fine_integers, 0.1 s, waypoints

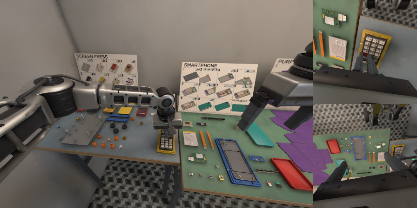R 289 -277 250, 0 0 -100, 0 100 0, 110. L 418 -74 37, -2 -17 -98, 13 98 -17, 12. Base. Camera 127 -3 440, 80 -3 -60, -3 -100 0
28893,-27696,24985,9,-31409,-8,11000,41763,-7379,3661,-2135,-31099,2734,1230,0,0,0

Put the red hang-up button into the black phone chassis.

28897,-27691,25003,7,-31410,-10,11000,42066,-7332,3544,-2184,-31131,2751,743,-25,-7,1
